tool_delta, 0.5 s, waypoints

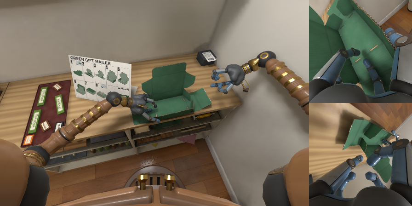R 373 666 563, -69 72 1, -72 -69 10, 15, tips 0 0 179, 35 0 133, 0 34 132, -34 0 132. L -10 781 463, 74 65 20, 28 -2 -96, 168, tips 0 102 180, 14 0 179, 11 -86 184, -27 -2 175. Base. Head 1 57. Camera 823, 0 84 54, 100 0 0

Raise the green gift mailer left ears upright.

R500591571493480480499t500501499i500499500m500500500r500500500 L496499502500501501496t500499500i500500500m499503500r486495504 B500500500
